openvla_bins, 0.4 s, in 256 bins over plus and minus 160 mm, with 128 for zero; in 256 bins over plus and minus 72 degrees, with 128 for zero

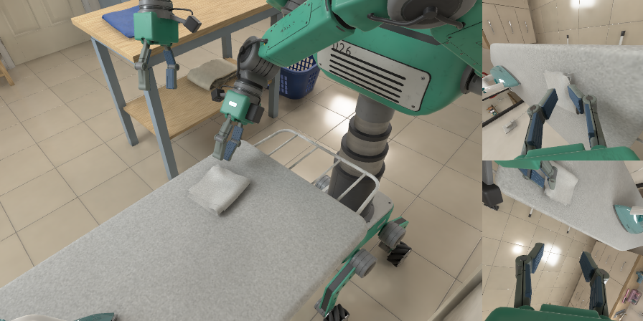R -171 -157 681, -4 96 28, -54 22 -81, 62. L -40 -13 718, -36 92 13, 46 5 89, 21. Camera 1413, -4 -72 -69

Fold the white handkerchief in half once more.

128 128 128 128 128 128 136 121 128 123 139 127 122 0
